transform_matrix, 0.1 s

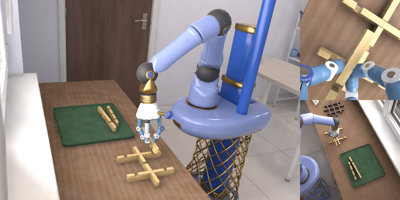R 480 205 870, -3 19 -98, 99 -14 -6, 7, tips 0 -16 146, 6 7 143, -6 7 143. Base. Camera 998 979 1436, -50 -77 -40, -86 51 10
matrix: 0.147 0.989 -0.032 0.480 0.972 -0.138 0.188 0.205 0.181 -0.058 -0.982 0.870; gripper: 0.007; thumb: 0.000 -0.016 0.146; index: 0.006 0.007 0.143; middle: -0.006 0.007 0.143
base: 0.000 0.000 0.000

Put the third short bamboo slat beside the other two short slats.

matrix: 0.142 0.989 -0.037 0.468 0.972 -0.133 0.193 0.252 0.186 -0.064 -0.980 0.867; gripper: 0.000; thumb: 0.000 -0.004 0.140; index: -0.001 -0.001 0.138; middle: 0.001 -0.001 0.138
